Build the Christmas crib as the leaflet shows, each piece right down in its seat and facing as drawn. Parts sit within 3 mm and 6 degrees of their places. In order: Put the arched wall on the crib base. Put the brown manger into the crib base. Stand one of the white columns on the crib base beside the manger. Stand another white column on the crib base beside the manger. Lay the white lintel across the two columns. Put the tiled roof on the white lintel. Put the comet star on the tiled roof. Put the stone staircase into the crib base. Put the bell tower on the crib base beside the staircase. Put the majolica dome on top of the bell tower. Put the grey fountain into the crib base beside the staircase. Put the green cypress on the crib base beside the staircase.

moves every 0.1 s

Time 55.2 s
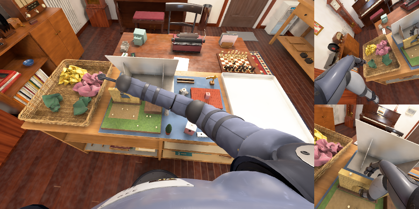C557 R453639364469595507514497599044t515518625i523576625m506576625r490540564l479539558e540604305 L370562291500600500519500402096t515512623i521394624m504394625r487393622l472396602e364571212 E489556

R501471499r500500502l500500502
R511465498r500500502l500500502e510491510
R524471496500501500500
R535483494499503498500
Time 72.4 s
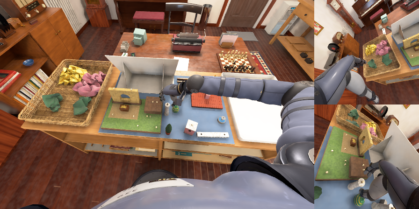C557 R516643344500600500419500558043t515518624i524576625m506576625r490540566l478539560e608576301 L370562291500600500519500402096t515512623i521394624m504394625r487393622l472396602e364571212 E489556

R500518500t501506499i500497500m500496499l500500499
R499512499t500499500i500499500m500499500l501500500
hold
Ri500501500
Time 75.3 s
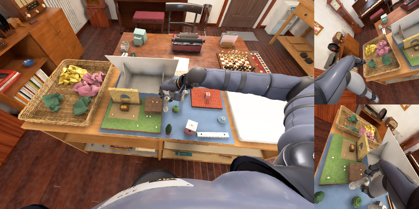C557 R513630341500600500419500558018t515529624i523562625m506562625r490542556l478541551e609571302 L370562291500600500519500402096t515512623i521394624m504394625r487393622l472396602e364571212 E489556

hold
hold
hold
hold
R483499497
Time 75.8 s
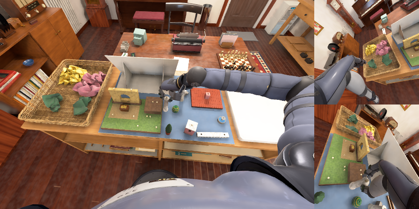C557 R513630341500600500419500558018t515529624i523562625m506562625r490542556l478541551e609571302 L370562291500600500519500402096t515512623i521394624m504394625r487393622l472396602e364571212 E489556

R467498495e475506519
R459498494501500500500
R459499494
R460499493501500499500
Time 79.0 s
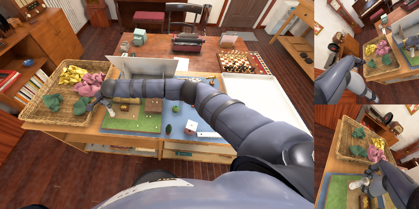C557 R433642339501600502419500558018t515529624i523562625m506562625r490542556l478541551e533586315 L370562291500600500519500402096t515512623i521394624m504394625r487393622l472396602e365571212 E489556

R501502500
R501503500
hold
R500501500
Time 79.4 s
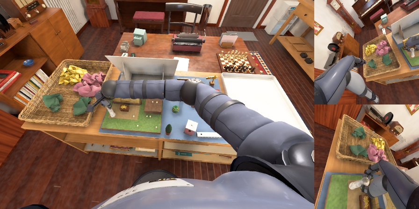C557 R433643339501600502419500558018t515529624i523562625m506562625r490542556l478541551e533586315 L370562291500600500519500402096t515512623i521394624m504394625r487393622l472396602e364571212 E489556

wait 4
R500501500
hold
hold
hold
Rt500507498i500497499m500496499
Rt500499500i500501500m500500501
Rt500499500i500502500m500502500
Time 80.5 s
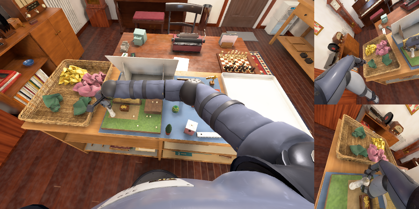C557 R433643339501600502419500558019t515528624i524562625m506563626r490542556l478541551e532586315 L370562291500600500519500402096t515512623i521394624m504394625r487393622l472396602e364571212 E489556

Rt500498500i500503500m500503499
Rt500497500i500504500m500504499
Rt500492500i500508500m500508500r500499502l500499501
Rt500491500i500510500m500510500r500497503l500498505
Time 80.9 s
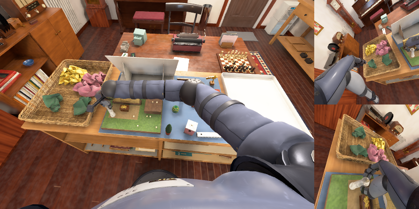C557 R433643339501600502419500558028t515524624i524567625m506568625r490542556l478541551e533586315 L370562291500600500519500402096t515512623i521394624m504394625r487393622l472396602e365571212 E489556

Rt500494500r500498506
Rr500499504
Rr500500503l501500502
Rr500500502
Rr500500502l500500502
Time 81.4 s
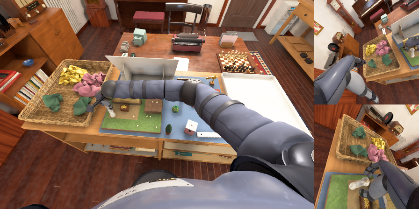C557 R433643339501600502419500558042t515518624i524575625m506575625r490540563l479539557e532586315 L370562291500600500519500402096t515512623i521394624m504394625r487393622l472396602e364571212 E489556

Rr500500502l500500502
Rr500500502
Rr500500502l500500502
R501491500e502493504
R501473500
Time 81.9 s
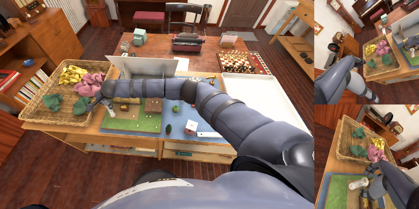C557 R433640339501600502419500558042t515518624i524575625m506575625r490540566l478539559e533585315 L370562291500600500519500402096t515512623i521394624m504394625r487393622l472396602e365571212 E489556

R507464501
R517467502
R529477504
R537489505e536494509
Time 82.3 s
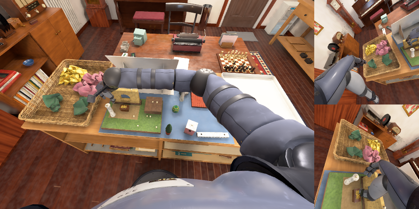C557 R442628340501600503419499558042t515518624i524575625m506575625r490540566l478539560e541580320 L370562291500600500519500402096t515512623i521394624m504394625r487393622l472396602e365571212 E489556

R541497506499500500500
R541500505
R541500504
R541500504
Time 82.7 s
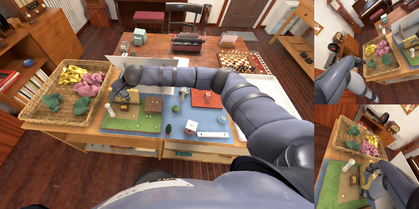C557 R460627342501600502419499558042t515518624i524575625m506575625r490540566l478539560e558579321 L370562291500600500519500402096t515512623i521394624m504394625r487393622l472396602e364571212 E489556

R542500505499500500500e541496497
R542500505
R542500506
R541501506
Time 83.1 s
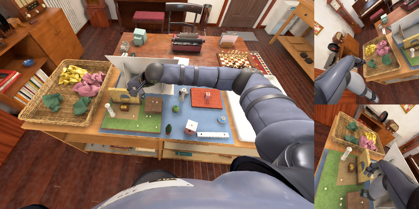C557 R478627345500600502419499558042t515518624i524575625m506575625r490540566l478539560e576578319 L370562291500600500519500402096t515512623i521394624m504394625r487393622l472396602e364571212 E489556

R541501505499500500500
R541501505e537492488
R542500505
R542499505
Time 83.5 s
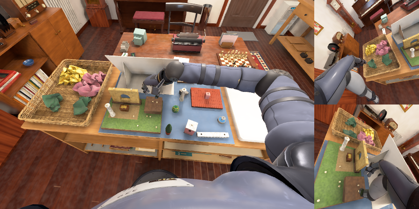C557 R496627346500600501419500558042t515518624i524575625m506575625r490540566l478539560e592575313 L370562291500600500519500402096t515512623i521394624m504394625r487393622l472396602e364571212 E489556

R542500505
R541501507499500500500
R540501509
R539501513
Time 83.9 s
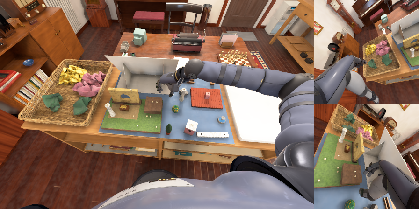C557 R514628350500600500419500558042t515518624i524575625m506575625r490540566l478539560e606572305 L370562291500600500519500402096t515512623i521394624m504394625r487393622l472396602e364571212 E489556

R537502518e519489487
R535504523
R533505526
R531505527
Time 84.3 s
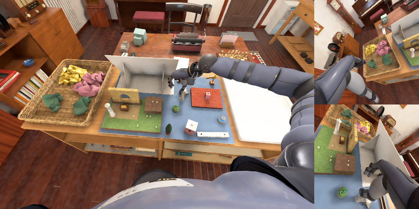C557 R529629360500600500419500558042t515518624i524575625m506575625r490540566l478539560e612568300 L370562291500600500519500402096t515512623i521394624m504394625r487393622l472396602e364570212 E489556

R531506527
R532507526
R527514522
R519525516
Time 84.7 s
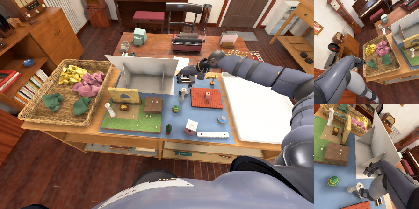C557 R541634370500600500419500558042t515518624i524575625m506575625r490540566l478539560e613569299 L370562291500600500519500402096t515512623i521394624m504394625r487393622l472396602e364570212 E489556

R510526508
R504513503
hold
hold
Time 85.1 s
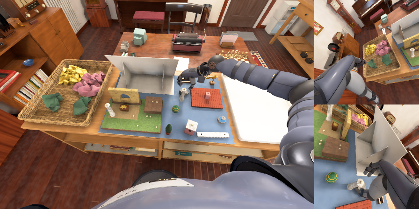C557 R543640371500600500419500558042t515518624i524575625m506575625r490540566l478539560e612572299 L370562291500600500519500402096t515512623i521394624m504394625r487393622l472396602e364570212 E489556

hold
R500500500
R500501500
R499506501
R499512501
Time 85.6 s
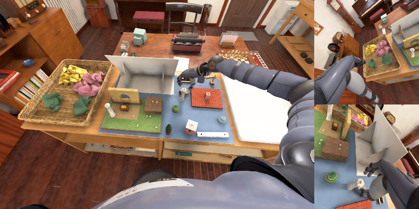C557 R543641372500600500419500558042t515518624i524575625m506575625r490540566l478539560e612572299 L370562291500600500519500402096t515512623i521394624m504394625r487393622l472396602e364570212 E489556

R500514500
R501514500e497503502
R500514501
R500514500
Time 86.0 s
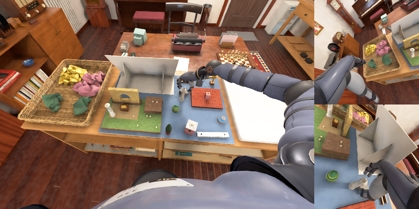C557 R543647372500600500419500558042t515518624i524575625m506575625r490540566l478539560e610574300 L370562291500600500519500402096t515512623i521394624m504394625r487393622l472396602e364570212 E489556

R499509500
hold
hold
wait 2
Rt500504500i500497500m500496500
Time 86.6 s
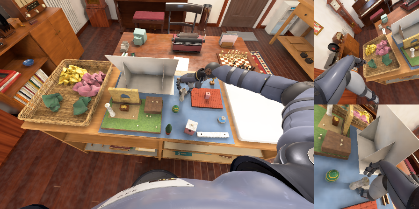C557 R543649372500600500419500558042t515518624i524575625m506575625r490540566l478539560e609575300 L370562291500600500519500402096t515512623i521394624m504394625r487393622l472396602e364570212 E489556

Rt500505500i500496500
Rt500505500i500496500m500496500
Rt500504500i500496500m500496500
Rt500504500i500496500m500496500
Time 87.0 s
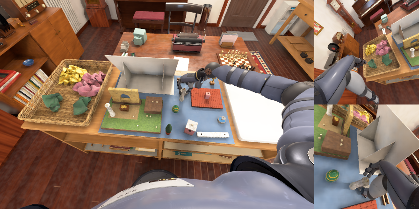C557 R543649372500600500419500558032t515524624i524570625m506570625r490540566l478539560e609575300 L370562291500600500519500402096t515512623i521394624m504394625r487393622l472396602e364570212 E489556

Rt500504500i500496500m500496500
Rt500504500i500496500m500496500
Rt500504500i500496500m500496500
Rt500504500i500496500m500496500
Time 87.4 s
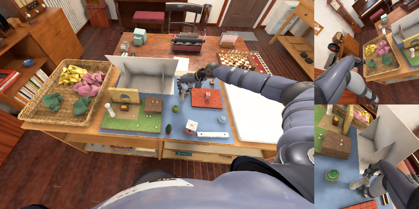C557 R543649372500600500419500558022t515528624i524565625m506565625r490540566l478539560e609575300 L370562291500600500519500402096t515512623i521394624m504394625r487393622l472396602e364570212 E489556

Rt500504500i500496500m500496500
Rt500499500i500501500m500496500
Rt500499500i500501500m500495500
Rt501505499i500498500m500499500
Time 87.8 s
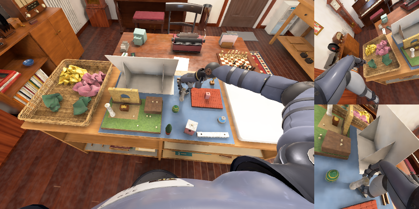C557 R543649372500600500419500558020t515528625i524564625m506561625r490540566l478539560e609575300 L370562291500600500519500402096t515512623i521394624m504394625r487393622l472396602e364570212 E489556

Rt501512497i499495499m500499499r500501498l501500498
Rr500500497
Rt500508498m500497498r500500497l501500497
Ri499495499m500496498r500500497
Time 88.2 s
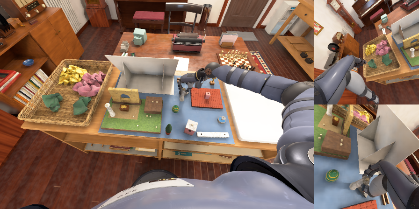C557 R543649372500600500419500558016t515532624i524563625m506562625r490540563l479539557e609575300 L370562291500600500519500402096t515512623i521394624m504394625r487393622l472396602e364570212 E489556

R500499499t501509498i499494498m500495498r500500497l500500498
Rr500500497l500500498
Rr500500497l500501498
Rt501510497l501501498
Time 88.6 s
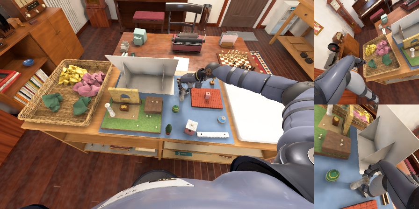C557 R543649372500600500419500558016t515531624i523563625m506561625r490540560l479540554e610575300 L370562291500600500519500402096t515512623i521394624m504394625r487393622l472396602e364570212 E489556

Rt501511497r500501498l500501498
Rr500501498l500501498
R500492500
R499478500t501511497r499501499l500501498
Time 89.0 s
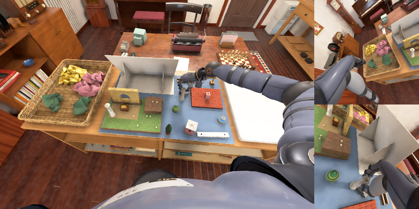C557 R543647372500600500419500558016t515531624i523563625m506561625r490541557l479541552e610575300 L370562291500600500519500402096t515512623i521394624m504394625r487393622l472396602e364570212 E489556

R497468498i499494499m500495498r499501499
R493467494t501512497
R488471490t501513496i499493498r500502499
R482476486m500494498
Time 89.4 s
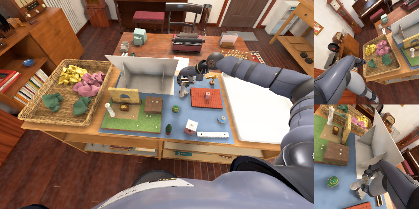C557 R539633369500600500419500558015t515532624i524563625m506561625r490543556l478542551e612570299 L370562291500600500519500402096t515512623i521394624m504394625r487393622l472396602e364570212 E489556

R479482482t501513496e501491501
R477489479i499493498
R475494478m499494497
R474498477
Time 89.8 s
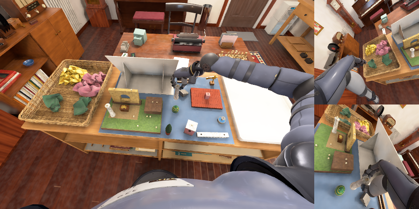C557 R528630360500600500419500558015t515532624i524563625m506561625r490543556l478542551e612569300 L370563291500600500519500402096t515512623i521394624m504394625r487393622l472396602e364571212 E489556

R475499477
R475500477
R475500477
R475500477
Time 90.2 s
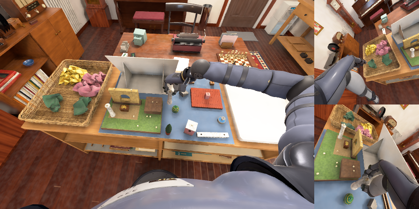C557 R517630350500600500419500558015t515532624i524563625m506561625r490543556l478542551e610571302 L370563291500600500519500402096t515512623i521394624m504394625r487393622l472396602e364571212 E489556

R480499482
R490499492
Re499497502
R501500500
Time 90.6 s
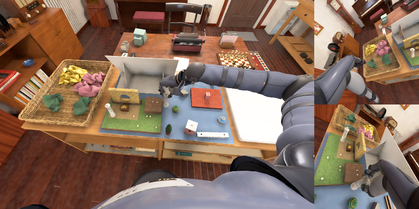C557 R513629347500600500419500558015t515532624i524563625m506561625r490543556l478542551e608572303 L370563291500600500519500402096t515512623i521394624m504394625r487393622l472396602e365571212 E489556

hold
hold
hold
R486500497500500501500
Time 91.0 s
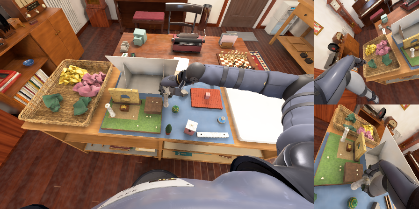C557 R513630346500600500419500558015t515532624i524563625m506561625r490543556l478542551e608571303 L370563291500600500519500402096t515512623i521394624m504394625r487393622l472396602e364571212 E489556

R473499495499500501500
R468499494
R469499494499500501500
R469499492t501510497m500496499
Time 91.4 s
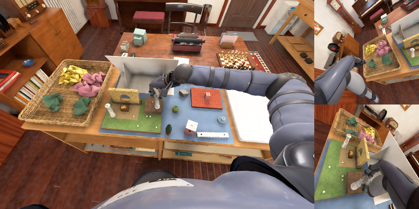C557 R499629343499600498419500558015t515532624i524563625m506561625r490543556l478542551e599575309 L370563291500600500519500402096t515512623i521394624m504394625r487393622l472396602e365571212 E489556

R470498492500500501500t500508498i499494498m500497499
R470498493500500501500e476504513
R469499493499500501500
R468499493499500501500t501510497
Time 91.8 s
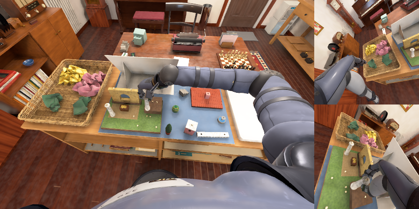C557 R486628340497600497419499558016t514531624i524562625m506561625r490543556l478542551e588577314 L370562291500600500519500402096t515512623i521394624m504394625r487393622l472396602e364570212 E489556

R468499494t502511497i499494498m500496498
R469501493499500502500
R470503493
R474510493
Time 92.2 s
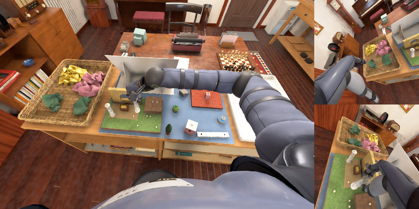C557 R472629338496600496419499558015t514532624i524563625m506561625r490543556l478542551e576580318 L370562291500600500519500402096t515512623i521394624m504394625r487393622l472396602e364570212 E489556

R478518494
R484524496e484511498
R490526499
R496518499t502512496i499493498m500495498
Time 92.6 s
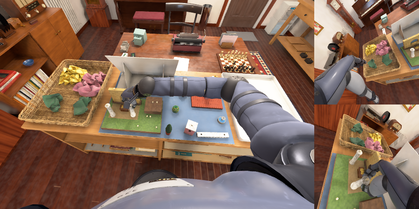C557 R466640336496600496419499558015t514532624i524563625m506561625r490543556l478542551e569586317 L370562291500600500519500402096t515512623i521394624m504394625r487393622l472396602e365571212 E489556

Rt502513496
Ri499492498
hold
hold
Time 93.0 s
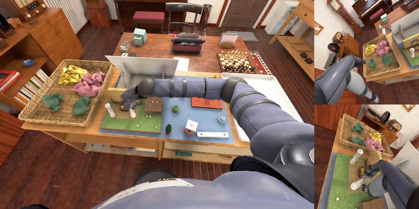C557 R466641336496600496419498558015t514532624i524563625m506561624r490543556l478542551e569587317 L370562291500600500519500402096t515512623i521394624m504394625r487393622l472396602e364571212 E489556

R501501500
R501502500
R501502500
R501502500
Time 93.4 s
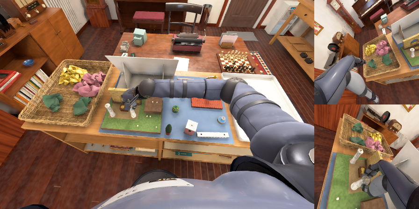C557 R466641336495600496419498558015t514532624i524563625m506561624r490543556l478542551e569587316 L370562291500600500519500402096t515512623i521394624m504394625r487393622l472396602e364571212 E489556

R500503500
R500503500
R500503500
hold
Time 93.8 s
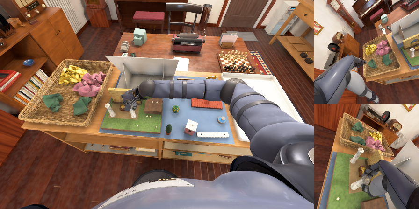C557 R466643336496600496419498558015t514532624i524562625m506561624r490543556l478542551e569588316 L370562291500600500519500402096t515512623i521394624m504394625r487393622l472396602e364571212 E489556

R500502500
R500503500
R500503499
R500503499
